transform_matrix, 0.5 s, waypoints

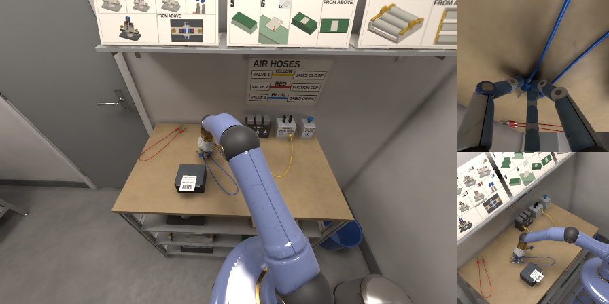R 637 301 18, 21 20 -96, -55 83 5, 9, tips 0 -25 146, 5 1 147, -7 2 148. Base. Camera 20 155 695, 68 3 -73, 4 -100 0
matrix: -0.805 -0.555 0.209 0.637 -0.521 0.830 0.198 0.301 -0.283 0.050 -0.958 0.018; gripper: 0.009; thumb: 0.000 -0.025 0.146; index: 0.005 0.001 0.147; middle: -0.007 0.002 0.148
base: 0.000 0.000 0.000

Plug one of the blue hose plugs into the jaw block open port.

matrix: -0.805 -0.555 0.208 0.637 -0.520 0.830 0.200 0.302 -0.284 0.053 -0.957 0.048; gripper: 0.005; thumb: 0.000 -0.020 0.144; index: -0.006 -0.003 0.141; middle: 0.005 -0.003 0.141
